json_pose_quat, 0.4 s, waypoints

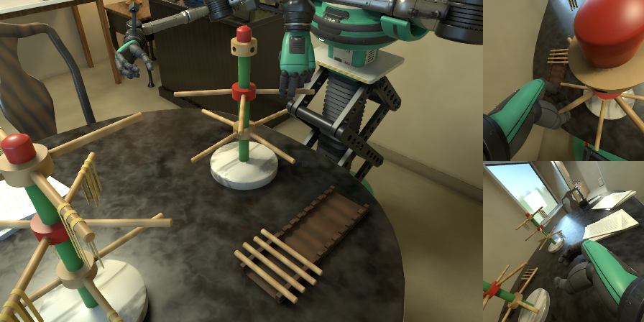R 637 -249 221, -11 96 -27, 99 11 1, 30, tips 15 24 124, 24 69 126, 6 69 125, -10 40 67, -21 39 59. L 451 141 243, -17 -22 -96, -63 -72 28, 8, tips 14 -35 124, 23 -58 125, 6 -58 125, -10 -43 56, -22 -42 51. Base. Camera 1019 673 627, -50 -61 -61, -78 63 0
{"right": {"position": [0.637, -0.249, 0.221], "rotation": [0.448, -0.529, -0.596, -0.405], "gripper": 0.030, "thumb": [0.015, 0.024, 0.124], "index": [0.024, 0.069, 0.126], "middle": [0.006, 0.069, 0.125], "ring": [-0.010, 0.040, 0.067], "little": [-0.021, 0.039, 0.059]}, "left": {"position": [0.451, 0.141, 0.243], "rotation": [0.133, 0.927, -0.348, -0.041], "gripper": 0.008, "thumb": [0.014, -0.035, 0.124], "index": [0.023, -0.058, 0.125], "middle": [0.006, -0.058, 0.125], "ring": [-0.010, -0.043, 0.056], "little": [-0.022, -0.042, 0.051]}, "base": [0.000, 0.000, 0.000]}

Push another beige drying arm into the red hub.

{"right": {"position": [0.638, -0.249, 0.220], "middle": [0.006, 0.069, 0.126]}, "left": {"position": [0.452, 0.141, 0.243], "rotation": [0.133, 0.927, -0.349, -0.041], "gripper": 0.007, "index": [0.023, -0.058, 0.126]}}
